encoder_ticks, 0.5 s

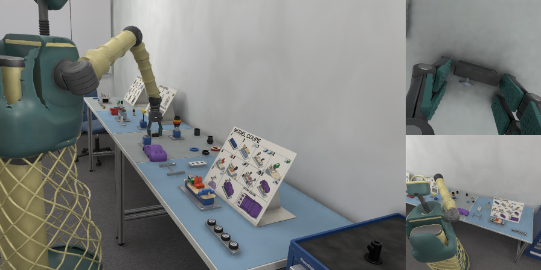R joints 117 -17 4 85 6 -31 136, 800 -15 871, 0 -1 -100, -83 56 0, 62. Torso joints 755. Base. Camera -867 -1480 1472, 81 52 -26, 55 -83 6
3380,1858,2098,3020,2120,1698,3593,62,755,0,0,2048

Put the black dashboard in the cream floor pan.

3382,1857,2099,3023,2121,1699,3593,62,755,0,0,2048
